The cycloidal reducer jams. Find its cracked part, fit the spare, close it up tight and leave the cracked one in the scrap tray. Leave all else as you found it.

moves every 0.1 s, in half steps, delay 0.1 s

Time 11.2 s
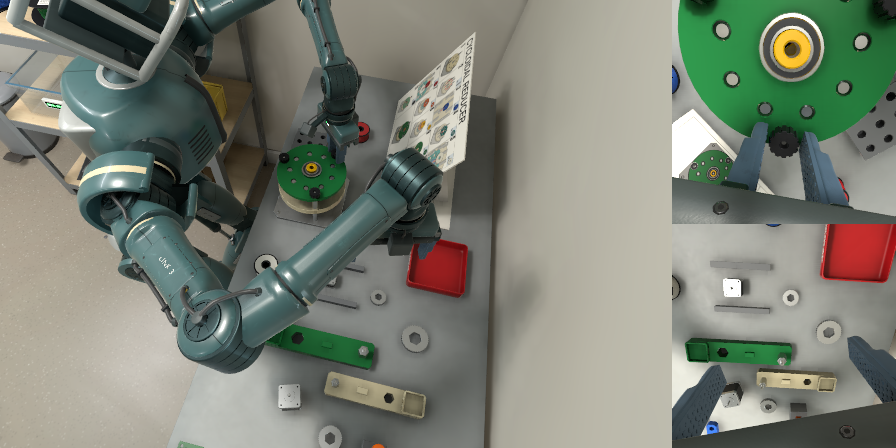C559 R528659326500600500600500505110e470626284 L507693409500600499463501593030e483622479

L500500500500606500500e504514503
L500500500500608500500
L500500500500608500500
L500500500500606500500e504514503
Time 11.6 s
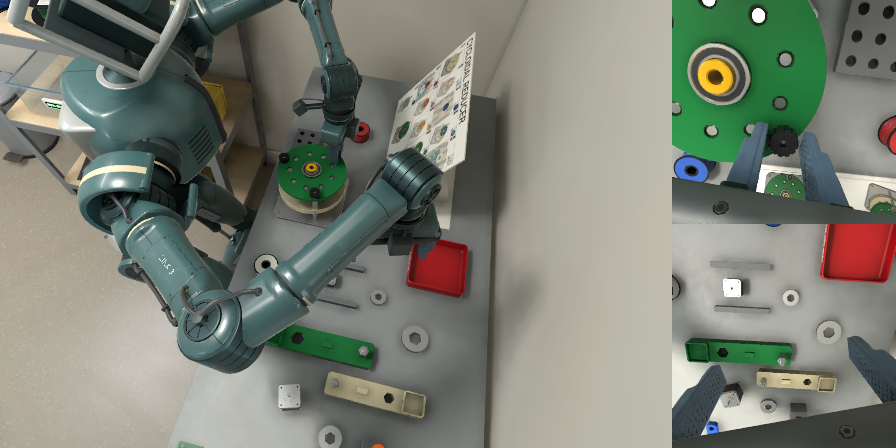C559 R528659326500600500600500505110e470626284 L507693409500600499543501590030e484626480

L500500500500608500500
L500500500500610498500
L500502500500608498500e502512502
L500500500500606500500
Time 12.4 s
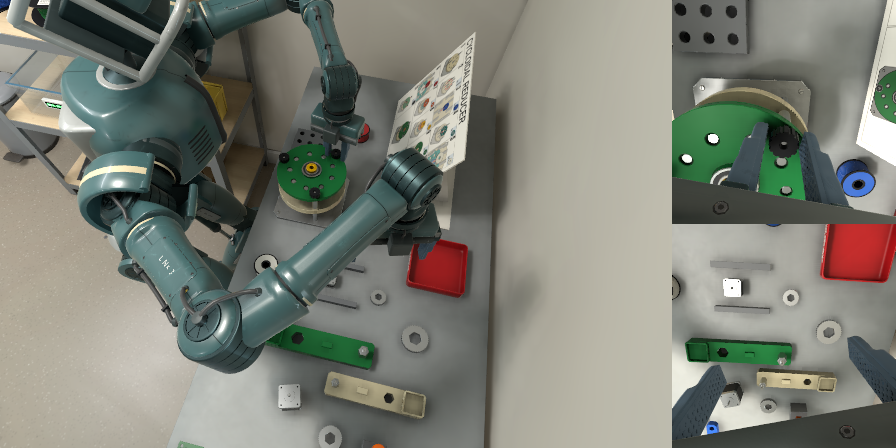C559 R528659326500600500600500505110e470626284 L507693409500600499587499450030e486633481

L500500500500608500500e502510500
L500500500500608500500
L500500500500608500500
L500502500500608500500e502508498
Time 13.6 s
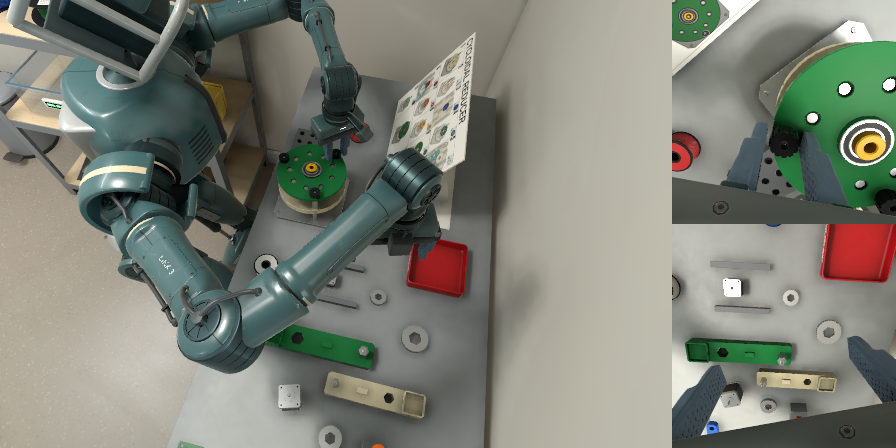C559 R528659326500600500600500505110e470626284 L507693409500600500411500454030e487638482

L500500500498500500489
hold
hold
hold
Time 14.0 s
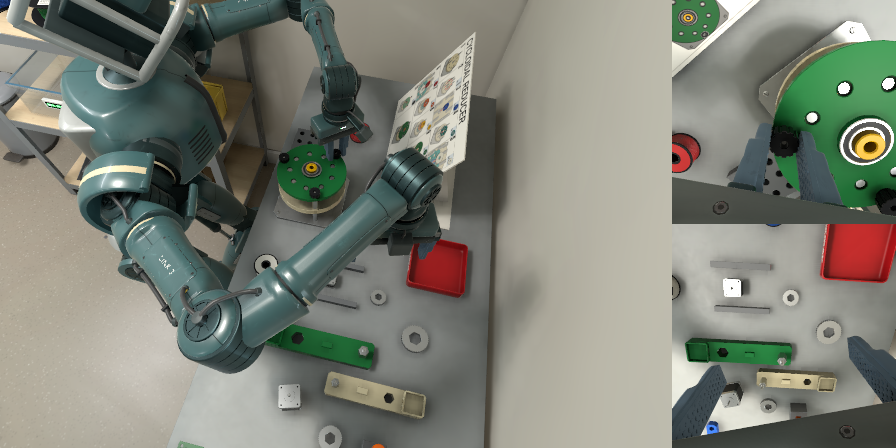C559 R528659326500600500600500505110e470626284 L507693409500600499411500454023e486638482

L500500500500492500500
L500500500500454500494
L500500500500412500500e498486498
L500500500500396500500
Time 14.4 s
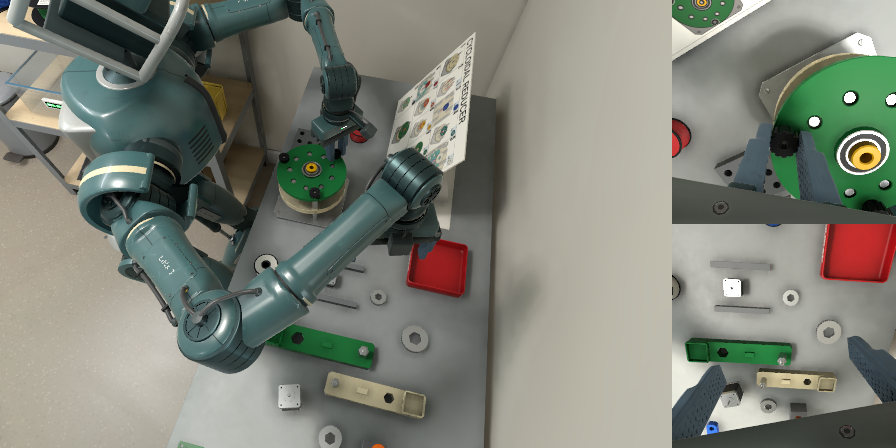C559 R528659326500600500600500505110e470626284 L507693409501600499425500434023e486638482

L500500500500394500500
L500500500500392502500
L500500500500392502500e498486500
L500500500500392500500
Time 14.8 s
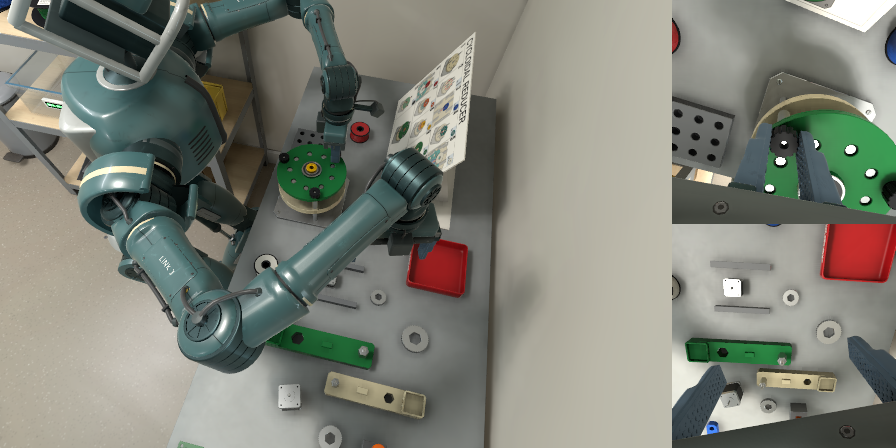C559 R528659326500600500600500505110e470626284 L507693409500600499497499400023e486636482

L500500500500392500500
L500500500500392500500
L500500500500392500500e498486498
L500500500500392500500
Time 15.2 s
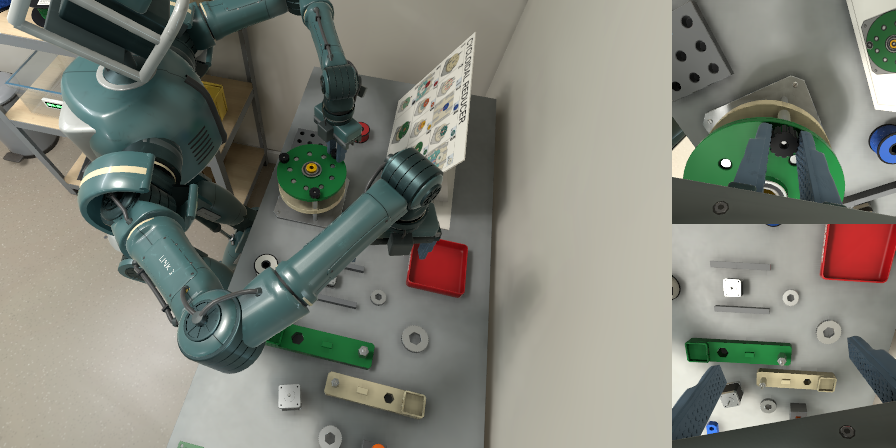C559 R528659326500600500600500505110e470626284 L507693409500600499572499430023e486634482

L500500500500392500500
L500500500500392500500e499486496
L500500500500392500500
L500500500500392500500e496484497
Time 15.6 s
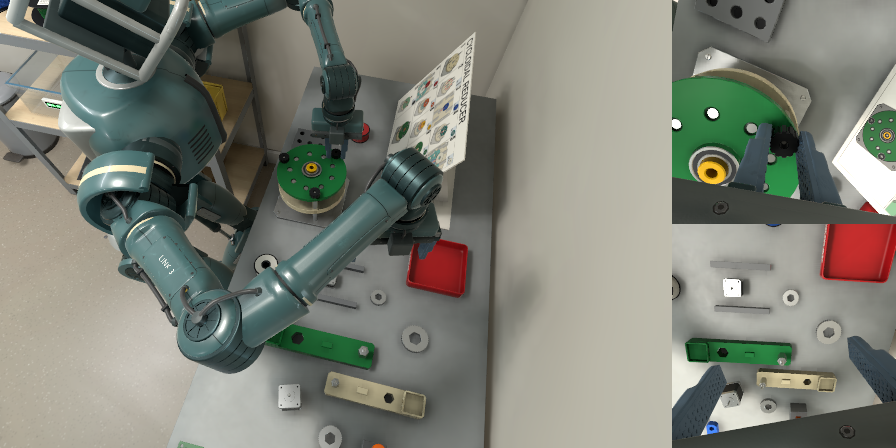C559 R528659326500600500600500505110e470625284 L507693409500600499600500506023e485631481

L500500500500392500500
L500500500500392502500e496484497
L500500500500392502500
L500500500500392500500
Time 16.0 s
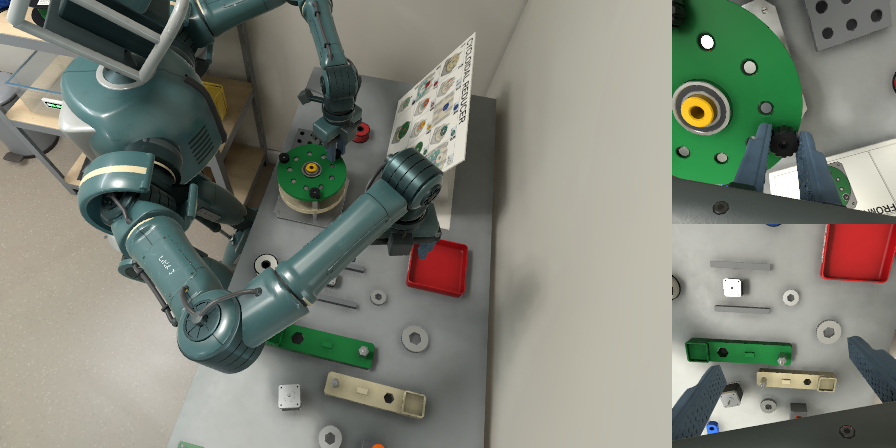C559 R528659326500600500600500505110e470626284 L507693409500600499563501577023e485627481

L500500500500392500500e497482495
L500500500500392500500
L500500500500392500500
L500500500500392500500e493478494
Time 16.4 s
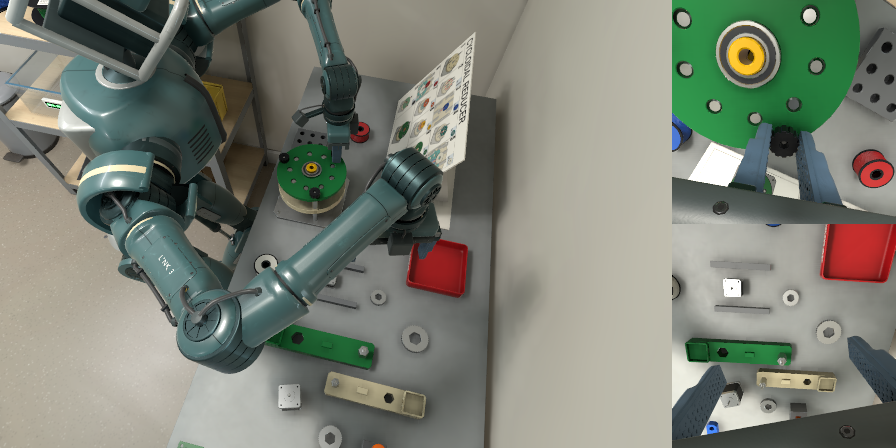C559 R528659326500600500600500505110e470625284 L507693409500600499486501599023e484624480

L500500500500392500500
L500500500500394500500
L500500500500392500500e493478493
L500500500500392500500
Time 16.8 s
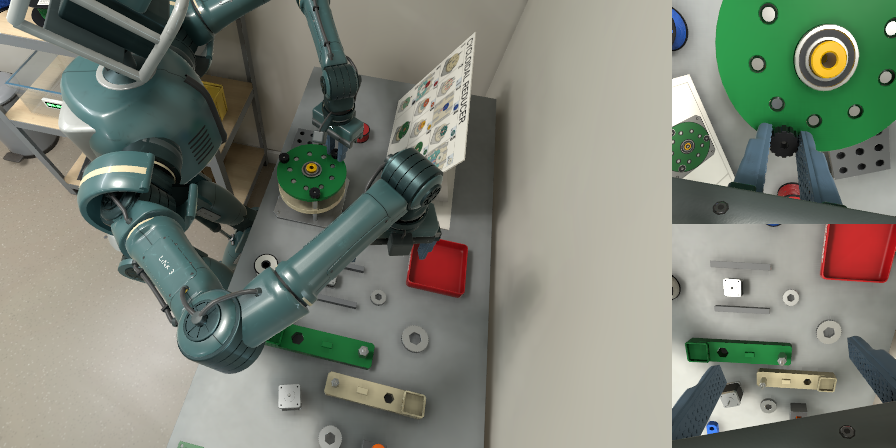C559 R528659326500600500600500505110e470626284 L507693409500600499418501557023e483620478

L500500500500400500510
L500500500500438500507
L500500500500478500500e497490495
hold
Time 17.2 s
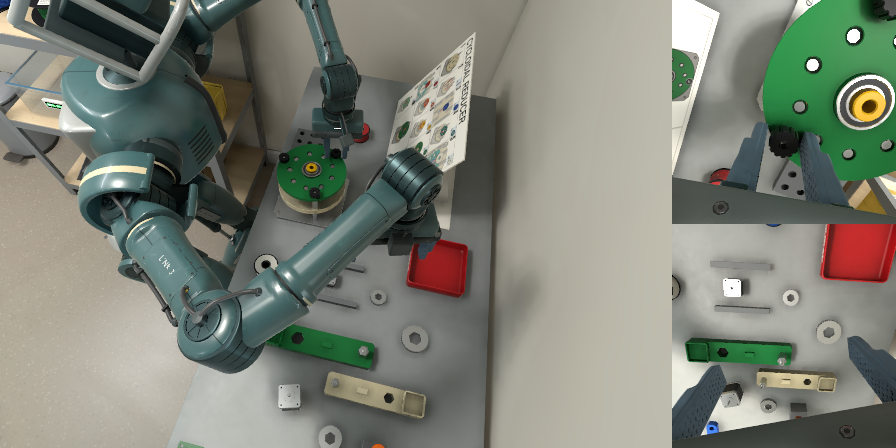C559 R528659326500600500600500505110e470626284 L507693409500600499400500502030e482616477

hold
hold
L500500500500546500500
L500500500500592500500
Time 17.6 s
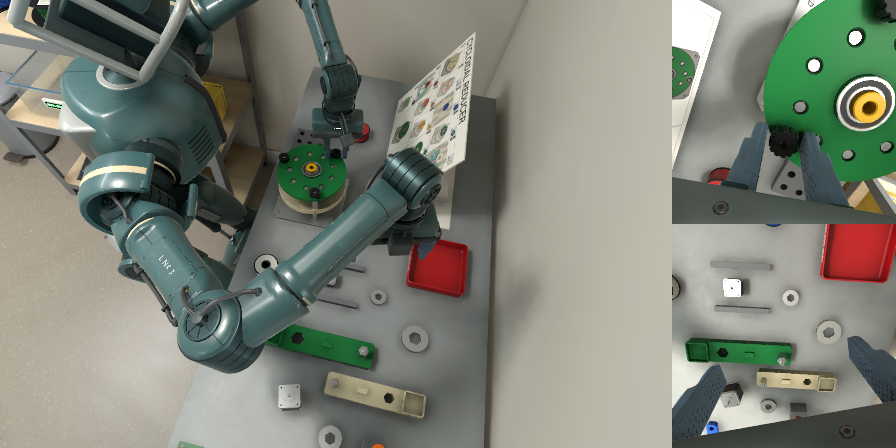C559 R528659326500600500600500505110e470626284 L507693409500600499400500506030e481615476

L500500500500608500500e506520509
L500500500500608500500
L500500500500608500500
L500500500500608500500e505518505
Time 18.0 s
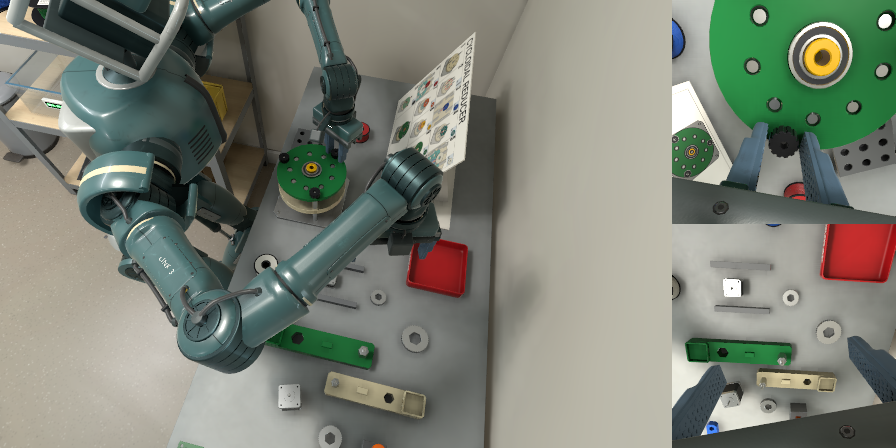C559 R528659326500600500600500505110e470626284 L507693409500600499436501577030e483620479

L500500500500608500500
L500500500500606500500
L500500500500606500500e504514503
L500500500500608500500
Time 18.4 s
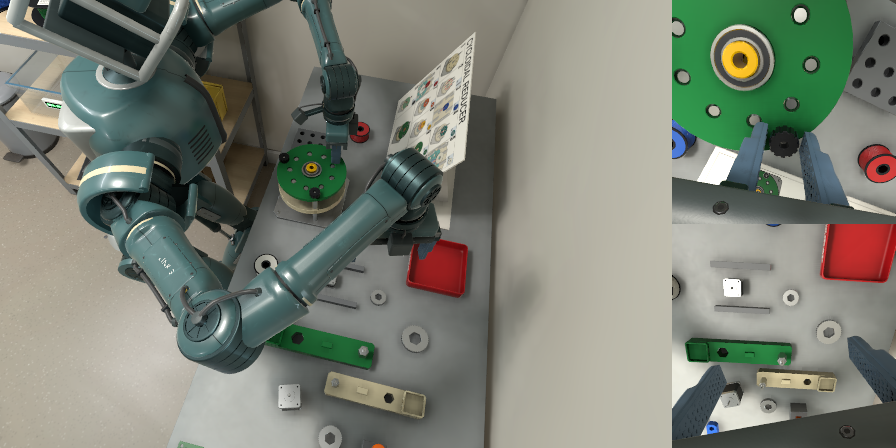C559 R528659326500600500600500505110e470626284 L507693409500600499513501599030e484625480

L500500498500608500500
L500502500500608500500e504516503
L500500500500608500500
L500500500500608500500
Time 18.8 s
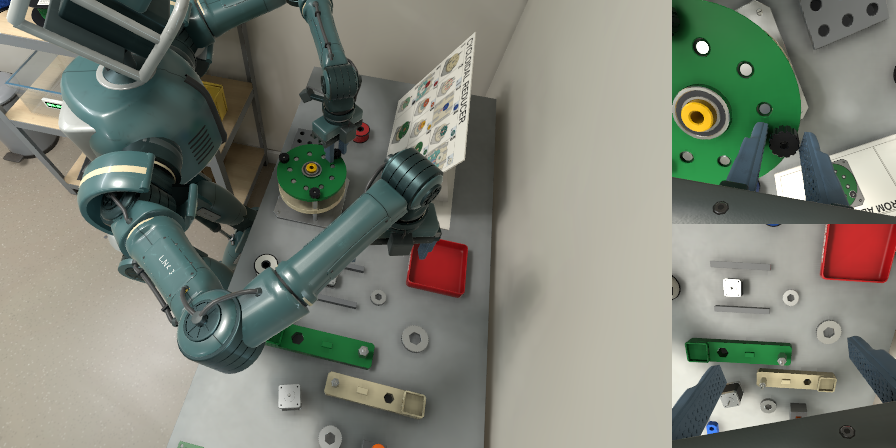C559 R528659326500600500600500505110e470626284 L507693409500600499582501558030e485628481

L500500500500608500500e501510504
L500500500500608500500
L500500500500608498500
L500502500500606500500e502510502
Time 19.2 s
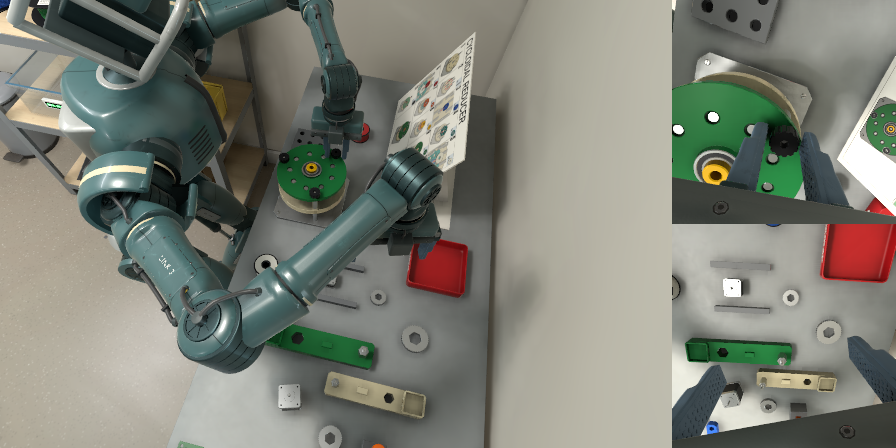C559 R528659326500600500600500505110e470626284 L507692409500600499598500479030e485631481

L500500500500608500500
L500498500500608500500
L500500500500608500500e502510502
L502502500500608500500
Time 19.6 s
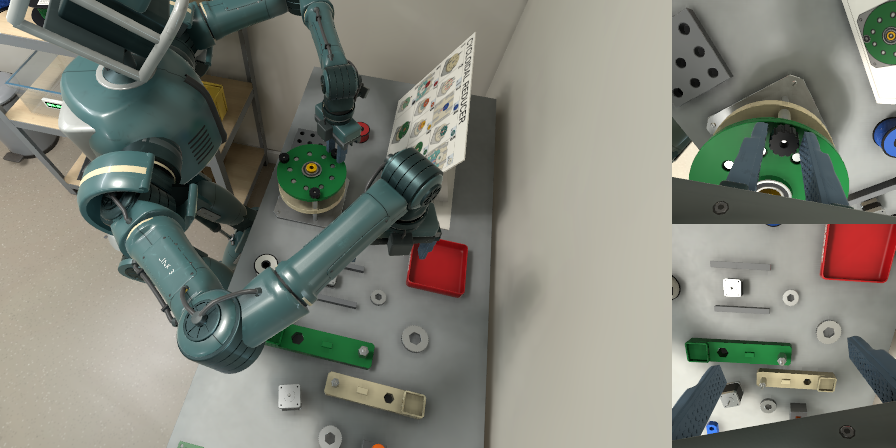C559 R528659326500600500600500505110e470626284 L507693409500600499550499414030e486634481

L500500500500606500500
L500500500500608500500e499506504
L500500500500608500500
L500500500500606500500
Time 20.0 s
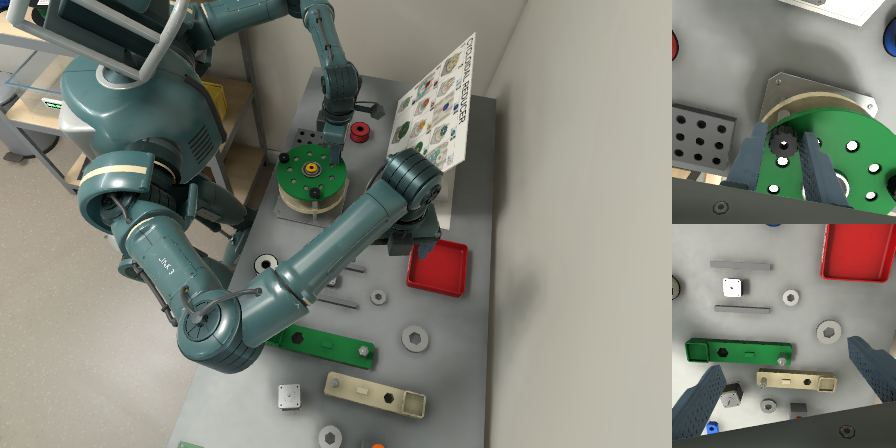C559 R528659326500600500600500505110e470626284 L507693409500600499471499404030e486636482

L500500500498608500500
L500500500500600500500e499502504
L500500500500562500500
hold
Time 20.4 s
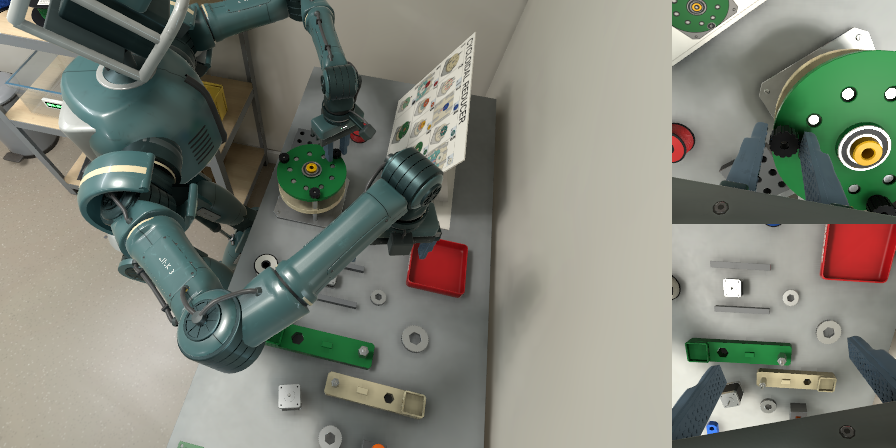C559 R528659326500600500600500505110e470626284 L507692409500600499413500450030e486638482

hold
L500500500500500500500
hold
L500500500500500500489
hold
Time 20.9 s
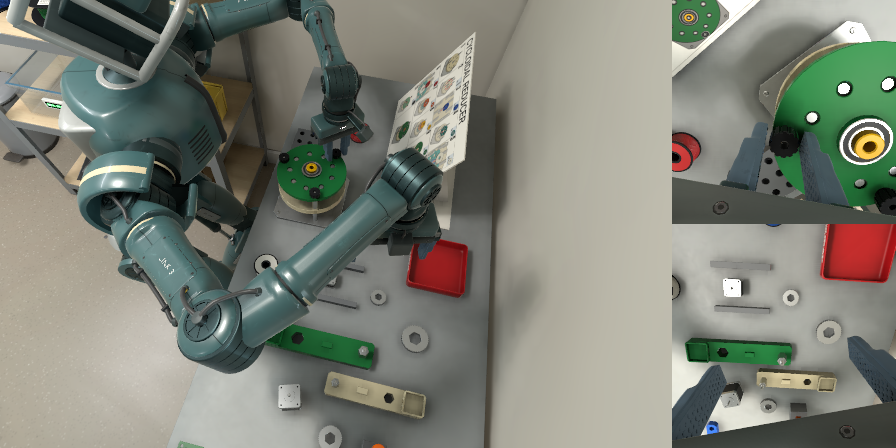C559 R528659326500600500600500505110e470626284 L507692409500600499411500454030e486638482

hold
hold
L500500500500492500500
L500500500500454500494
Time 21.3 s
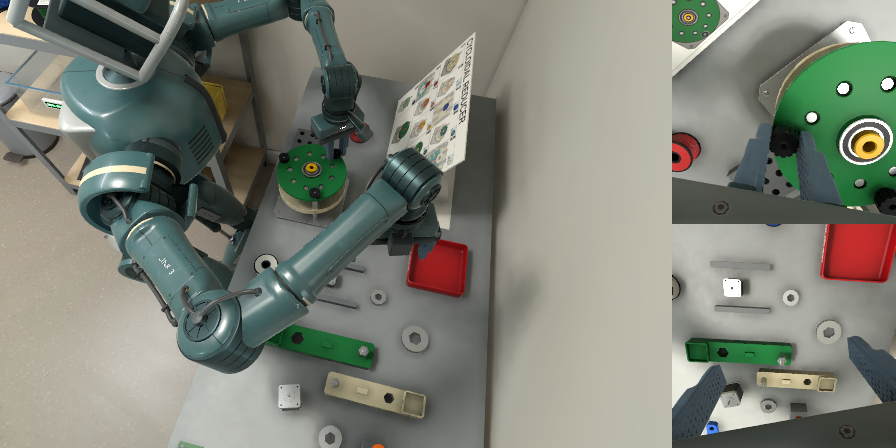C559 R528659326500600500600500505110e470626284 L507692409500600499412500453023e486638482

L500500500500414500500
L500500500500396500500e498488502
L500500500500392500500
L500500500500392500500
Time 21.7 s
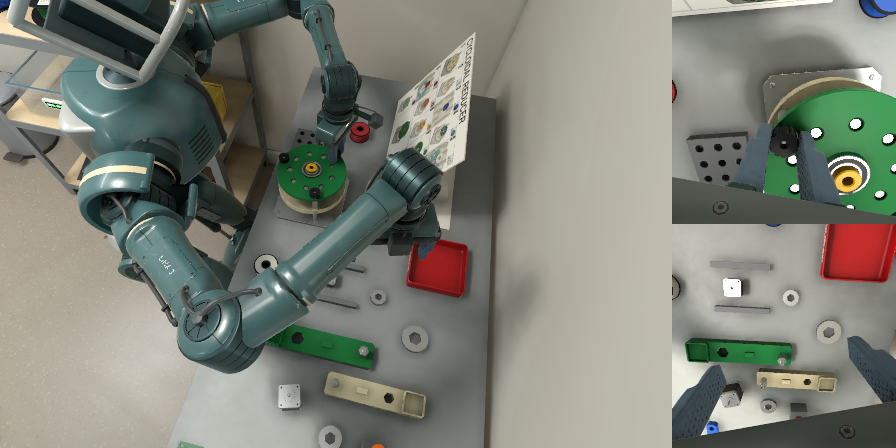C559 R528659326500600500600500505110e470626284 L507692409500600499458499409023e486637482

L500500500500392500500
L500500500500392500500e498486500
L500500500500392500500
L500500500500394500500
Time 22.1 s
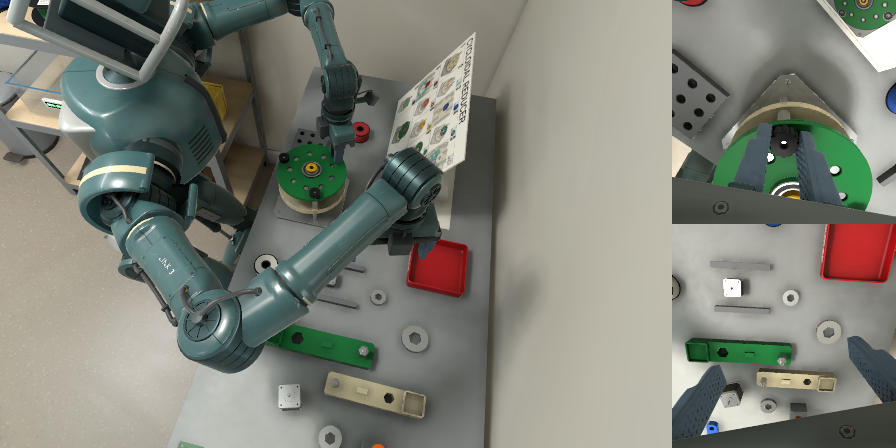C559 R528659326500600500600500505110e470626284 L507692409500600499538499408023e486635482

L500500500500392500500e498488500
L500500500500392500500
L500500500500392500500
L500500500500392500500e496484499
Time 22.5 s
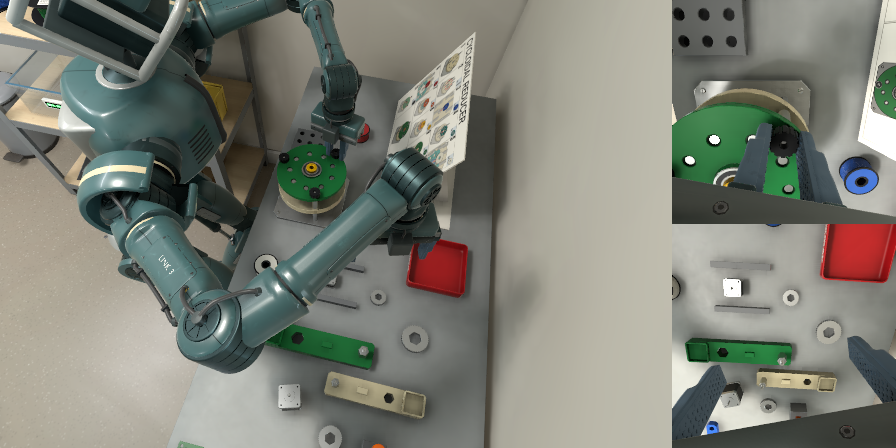C559 R528659326500600500600500505110e470625284 L507692409500600499594500465023e486632481

L500500500500392500500
L500500500500392500500
L500500500500392500500e496482497
L500500500500392500500
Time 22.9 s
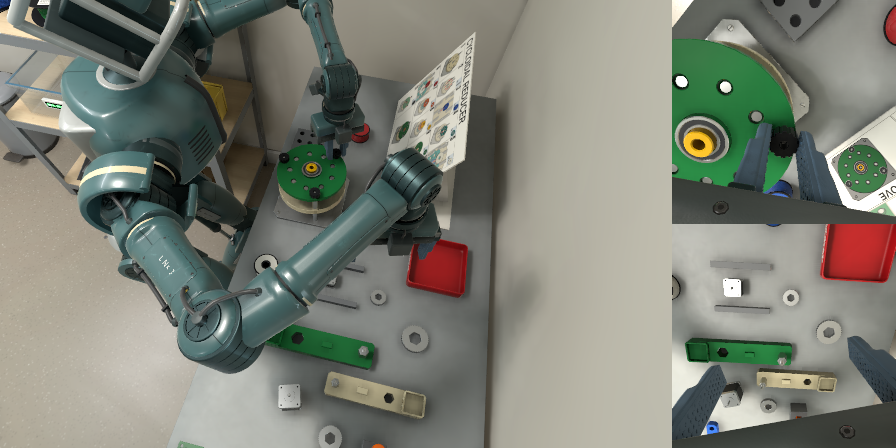C559 R528659326500600500600500505110e470626284 L507692409500600499589500546023e485630481

L500500500500394500500
L500500500500392500500
L500500500500392500500e497482493
L500500500500392500500
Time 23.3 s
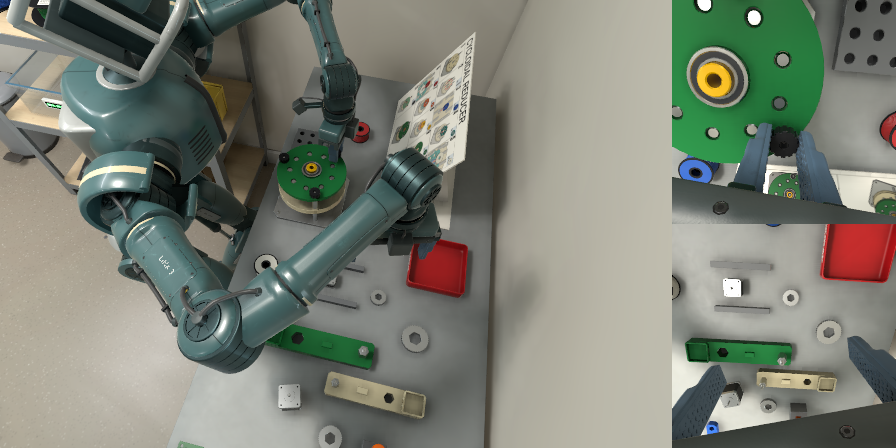C559 R528659326500600500600500505110e470626284 L507692409500600499527501596023e484627481

L500500500500392500500e495480493
L500500500500392500500
L500500500500392500500e495480493
L500500500500392502500
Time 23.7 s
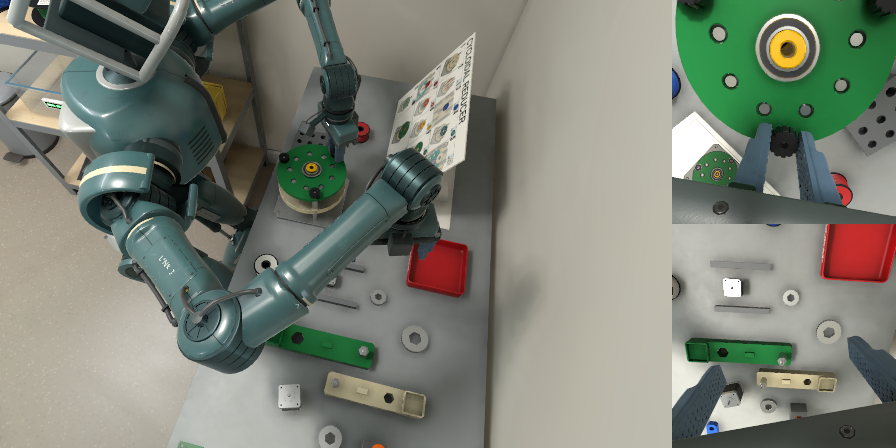C559 R528659326500600500600500505110e470626284 L507692409501600499447501585023e483622479

L500500500500392502500e494478491
L500500500500392500500
L500500500500400500510
L500500500500438500507
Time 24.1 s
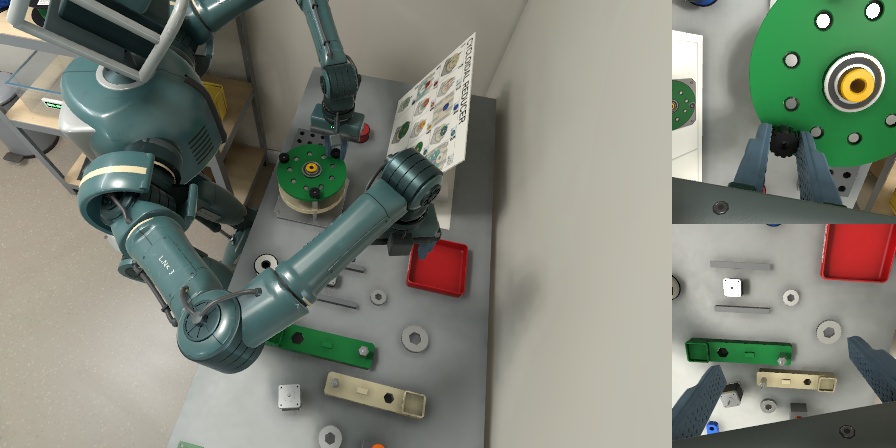C559 R528659326500600500600500505110e470626284 L507692409500600499402501520023e482617478

hold
L500500500500498500500
hold
hold
L500500500500546500500e502504500
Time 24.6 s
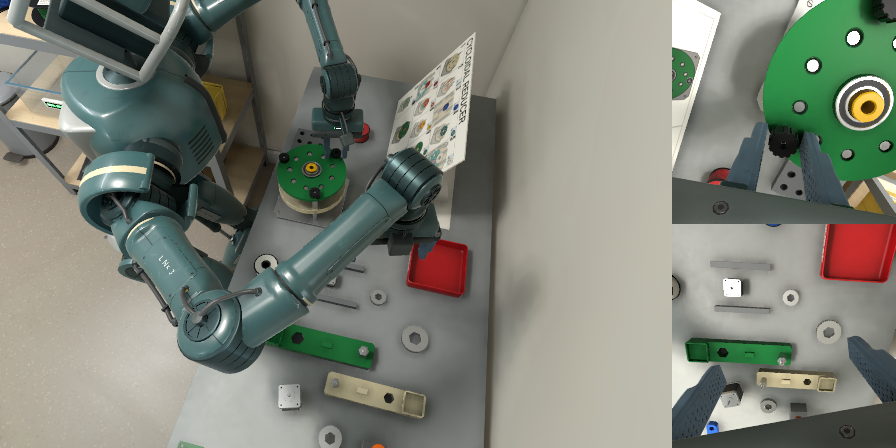C559 R528659326500600500600500505110e470626284 L507692409500600499400500502030e482616477

L500500500500592500500
L502500500500606500500
L502500500500606500500e507520507
L500500500500608500500
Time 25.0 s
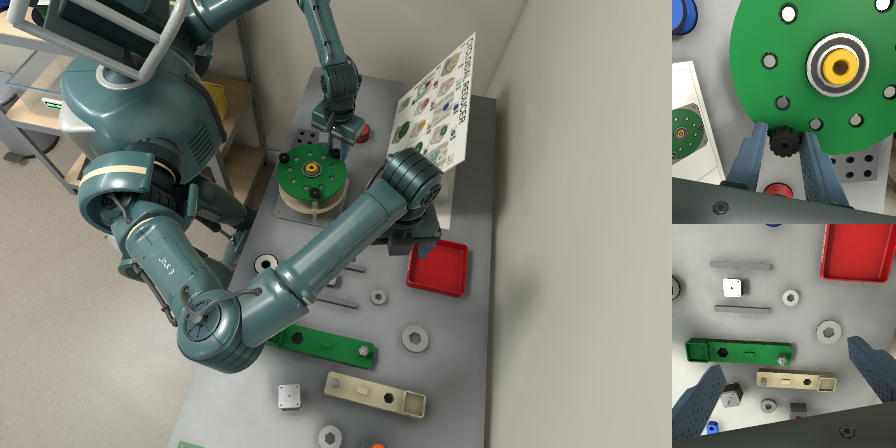C559 R528659326500600500600500505110e470626284 L507692409500600499421501562030e483619478

L498500500500608500500
L500500500500608500500e503516507
L500500500500608500500
L500500500500608498500
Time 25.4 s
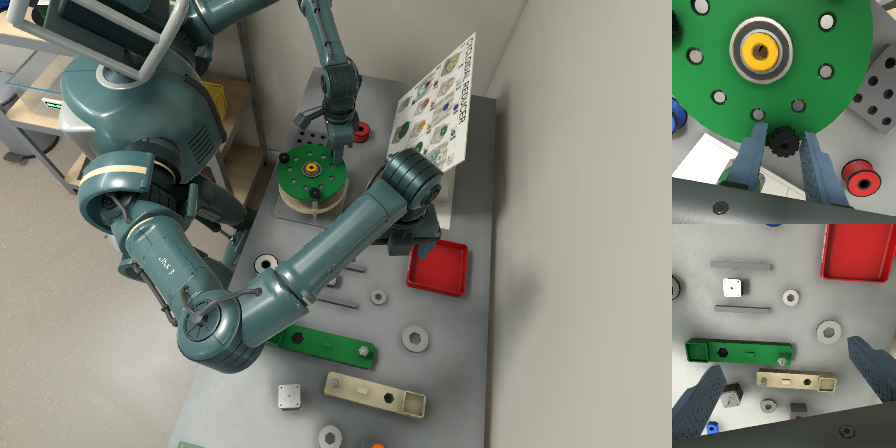C559 R528659326500600500600500505110e470626284 L507692409500600499493501600030e484624480

L500502500500608500500e503514505
L500502500500606500500
L500500500500606500500
L500500500500608500500
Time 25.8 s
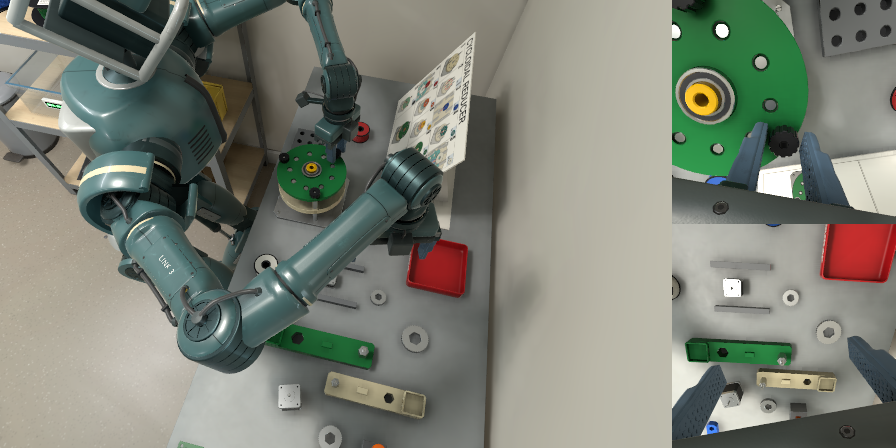C559 R528659326500600500600500505110e470626284 L507692409500600499568501573030e485627481

L500500500500608500500e502510500
L500500500500608500500
L500500500500608498500
L500500500500608500500e502508500
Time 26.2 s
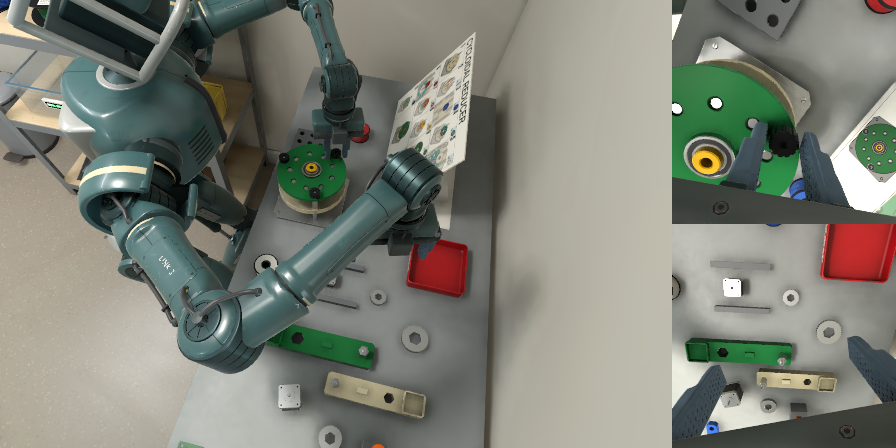C559 R528659326500600500600500505110e470626284 L507692409500600499600500499030e485631481

L500500500500608500500
L500500500500608500500
L500500500500608500500
L500500500500606500500e502510498
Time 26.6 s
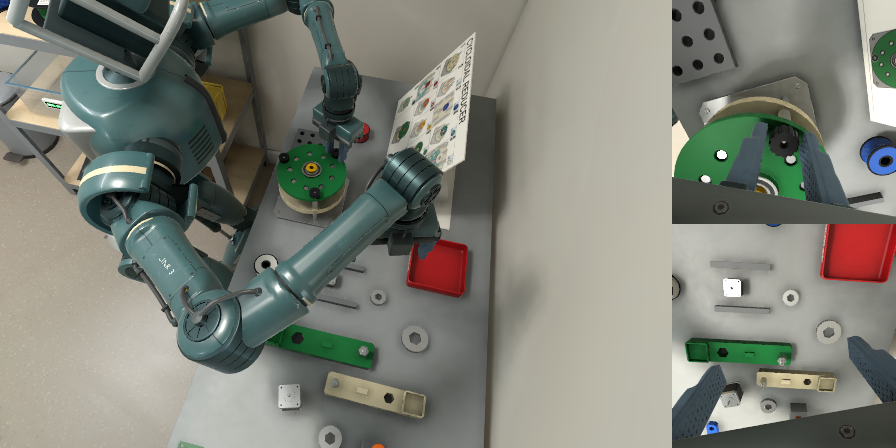C559 R528659326500600500600500505110e470626284 L507692409500600499567499426030e486634481

L500500500500606500500
L500500500500608500500e499504504
L500502500500608500500
L500500500500608500500
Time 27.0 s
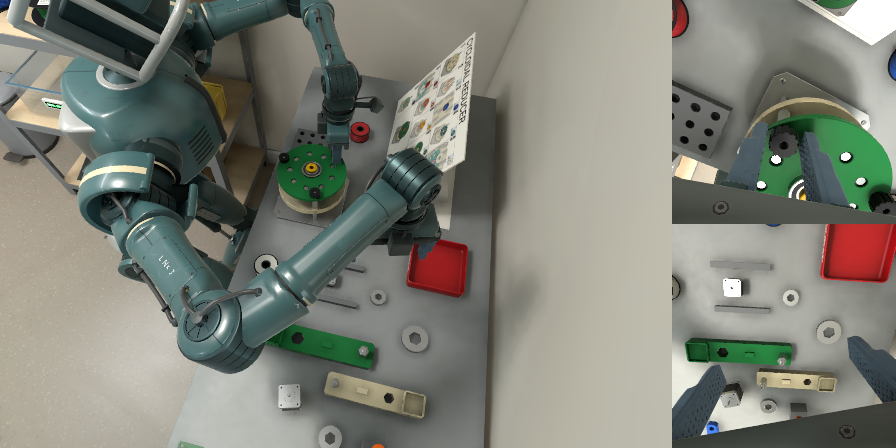C559 R528659326500600500600500505110e470626284 L507692409500600499491499400030e486636481

L500500500498608500500e502510500
L500500500498606500500
L500500500500600500500
L500500500500562500500
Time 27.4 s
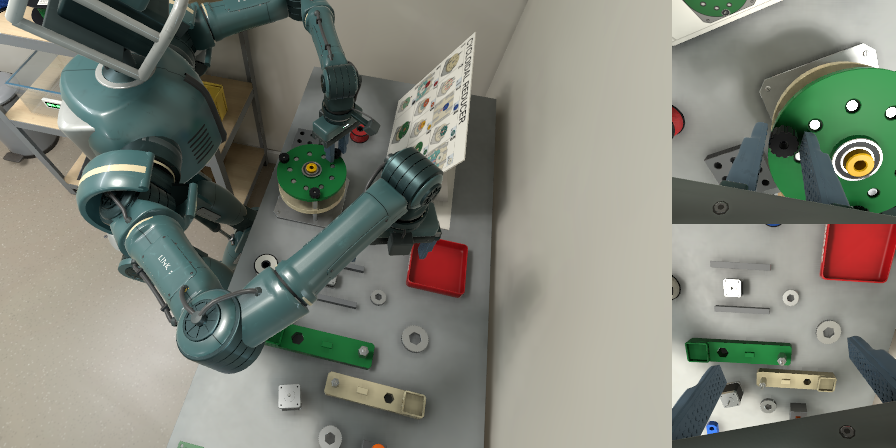C559 R528659326500600500600500505110e470625284 L507692409500600499421499438030e486638482

L500500500500522500500
hold
hold
L500500500500498500489
